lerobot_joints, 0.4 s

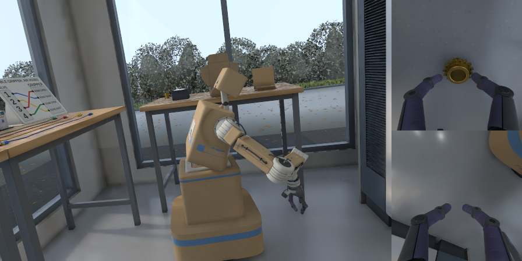R joints 70 43 -63 106 -84 -36 26, 421 -270 257, 13 5 -99, -42 91 0, 21, tips 0 -19 146, 0 19 147. L joints 5 59 -49 73 -5 -7 -30, 192 499 56, 21 -4 -98, 20 98 0, 57, tips 0 37 146, 0 -37 146. Torso joints 7. Base. Camera -63 -1573 1004, 2 98 -20, 99 -4 -13
{"right_j1.pos": 70.3, "right_j2.pos": 43.1, "right_j3.pos": -63.2, "right_j4.pos": 106.2, "right_j5.pos": -84.1, "right_j6.pos": -35.9, "right_j7.pos": 26.4, "right_grip.pos": 17, "right_thumb_x.pos": 0.0, "right_thumb_y.pos": -19.1, "right_thumb_z.pos": 146.0, "right_index_x.pos": 0.0, "right_index_y.pos": 18.7, "right_index_z.pos": 146.7, "left_j1.pos": 5.5, "left_j2.pos": 58.9, "left_j3.pos": -49.0, "left_j4.pos": 73.2, "left_j5.pos": -5.4, "left_j6.pos": -7.0, "left_j7.pos": -30.2, "left_grip.pos": 45, "left_thumb_x.pos": 0.0, "left_thumb_y.pos": 36.9, "left_thumb_z.pos": 145.6, "left_index_x.pos": 0.0, "left_index_y.pos": -36.5, "left_index_z.pos": 146.4, "t1.pos": 7.0, "forward.pos": 0.0, "left.pos": 0.0, "turn_left.pos": 0.0}

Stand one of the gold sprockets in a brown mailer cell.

{"right_j1.pos": 70.3, "right_j2.pos": 43.1, "right_j3.pos": -63.2, "right_j4.pos": 106.2, "right_j5.pos": -84.1, "right_j6.pos": -35.9, "right_j7.pos": 26.4, "right_grip.pos": 17, "right_thumb_x.pos": 0.0, "right_thumb_y.pos": -19.1, "right_thumb_z.pos": 146.0, "right_index_x.pos": 0.0, "right_index_y.pos": 19.0, "right_index_z.pos": 146.8, "left_j1.pos": 5.9, "left_j2.pos": 57.9, "left_j3.pos": -49.2, "left_j4.pos": 71.1, "left_j5.pos": -5.3, "left_j6.pos": -5.8, "left_j7.pos": -30.8, "left_grip.pos": 45, "left_thumb_x.pos": 0.0, "left_thumb_y.pos": 37.2, "left_thumb_z.pos": 145.6, "left_index_x.pos": 0.0, "left_index_y.pos": -36.7, "left_index_z.pos": 146.3, "t1.pos": 7.0, "forward.pos": 0.0, "left.pos": 0.0, "turn_left.pos": 0.0}
